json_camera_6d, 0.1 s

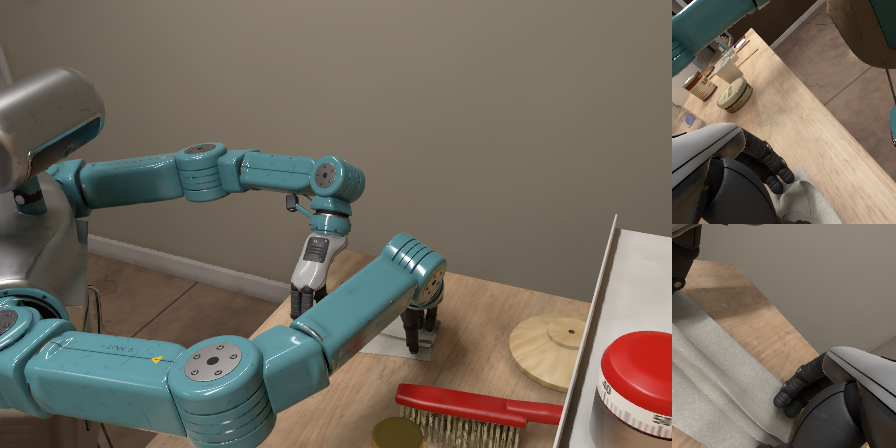R 126 167 982, 6 86 51, 34 -50 80, 39, tips 15 20 124, 21 74 125, 4 74 125. L -36 149 1031, 6 87 49, 34 -48 81, 40, tips 15 -20 125, 21 -74 125, 4 -74 126. Camera 642, -5 -88 -48
{"right": {"position": [0.126, 0.167, 0.982], "rotation": [-0.940, -0.124, 0.319, 0.337, -0.499, 0.799], "gripper": 0.039, "thumb": [0.015, 0.020, 0.124], "index": [0.021, 0.074, 0.125], "middle": [0.004, 0.074, 0.125]}, "left": {"position": [-0.036, 0.149, 1.031], "rotation": [-0.938, -0.120, 0.326, 0.342, -0.477, 0.809], "gripper": 0.040, "thumb": [0.015, -0.020, 0.125], "index": [0.021, -0.074, 0.125], "middle": [0.004, -0.074, 0.126]}}

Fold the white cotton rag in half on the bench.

{"right": {"position": [0.126, 0.168, 0.982], "rotation": [-0.940, -0.124, 0.319, 0.337, -0.498, 0.799], "gripper": 0.039, "thumb": [0.015, 0.020, 0.124], "index": [0.021, 0.075, 0.125], "middle": [0.004, 0.074, 0.125]}, "left": {"position": [-0.036, 0.150, 1.032], "rotation": [-0.938, -0.120, 0.326, 0.342, -0.477, 0.809], "gripper": 0.040, "thumb": [0.015, -0.020, 0.125], "index": [0.021, -0.075, 0.126], "middle": [0.004, -0.075, 0.125]}}
